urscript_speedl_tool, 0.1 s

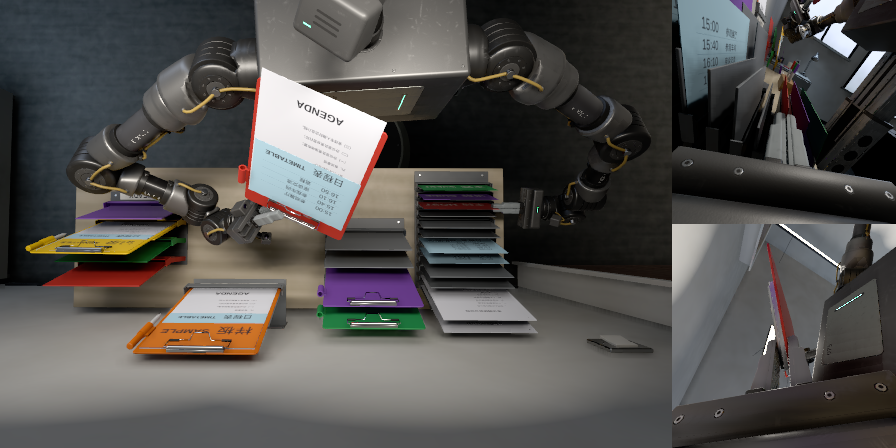R -130 915 59, 77 -63 13, 34 57 75, 12. L 443 1232 90, -100 0 1, 1 -26 97, 0. Base. Camera 2106, -1 100 4, 100 1 0

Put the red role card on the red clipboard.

speedl(in_tool([0.000, 0.000, 0.000, 0.00, 0.00, 0.00]), a=5) # right
rq_move(255) # right
speedl(in_tool([0.012, 0.000, -0.003, 0.00, 0.00, 0.00]), a=5) # left
rq_move(255) # left
set_base([0.000, 0.000, 0.00])
